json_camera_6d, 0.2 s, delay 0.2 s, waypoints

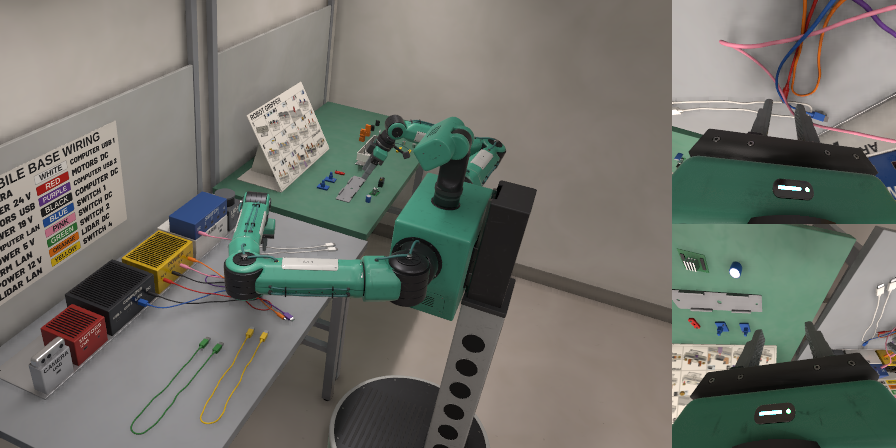R 111 -195 2218, -49 72 49, -7 53 -85, 60. L -257 73 1940, -9 64 76, -100 -7 -5, 33. Base. Camera 1178, 9 -84 -53
{"right": {"position": [0.111, -0.195, 2.218], "rotation": [0.869, 0.449, 0.207, -0.071, 0.527, -0.847], "gripper": 0.060}, "left": {"position": [-0.257, 0.073, 1.940], "rotation": [-0.023, 0.761, -0.648, -0.996, -0.073, -0.051], "gripper": 0.033}, "base": [0.000, 0.000, 0.000]}

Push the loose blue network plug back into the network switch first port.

{"right": {"position": [0.111, -0.196, 2.218], "rotation": [0.869, 0.449, 0.207, -0.071, 0.528, -0.847], "gripper": 0.060}, "left": {"position": [-0.259, 0.065, 1.980], "rotation": [-0.020, 0.763, -0.646, -0.996, -0.073, -0.055], "gripper": 0.018}, "base": [0.000, -0.001, 0.000]}
